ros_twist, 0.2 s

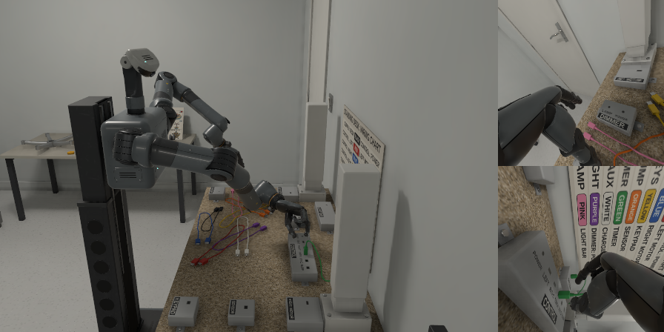R 644 -120 94, 14 -78 -61, 96 -4 27, 14, tips 17 26 123, 25 67 125, 6 44 74, -13 40 66. L 370 412 147, 10 -6 -99, -56 -83 0, 96, tips 17 13 122, 29 -106 123, 6 -107 125, -18 -107 121. Base. Camera 497 -1399 808, -3 94 -34, 100 3 0

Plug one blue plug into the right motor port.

right_twist: {linear: {x: -0.040, y: 0.020, z: 0.040}, angular: {x: 0.31, y: 0.08, z: 0.58}}
right_gripper: {position: 0.014}
right_thumb: {thumb_x: 0.000, thumb_y: 0.000, thumb_z: 0.000}
right_index: {index_x: 0.000, index_y: 0.000, index_z: 0.000}
right_middle: {middle_x: 0.000, middle_y: 0.000, middle_z: 0.000}
right_ring: {ring_x: 0.000, ring_y: 0.000, ring_z: 0.000}
left_twist: {linear: {x: 0.000, y: 0.000, z: 0.000}, angular: {x: 0.00, y: 0.00, z: 0.00}}
left_gripper: {position: 0.096}
left_thumb: {thumb_x: 0.000, thumb_y: 0.000, thumb_z: 0.000}
left_index: {index_x: 0.000, index_y: 0.000, index_z: 0.000}
left_middle: {middle_x: 0.000, middle_y: 0.000, middle_z: 0.000}
left_ring: {ring_x: 0.000, ring_y: 0.000, ring_z: 0.000}
cmd_vel: {linear: {x: 0.000, y: 0.000}, angular: {z: 0.00}}
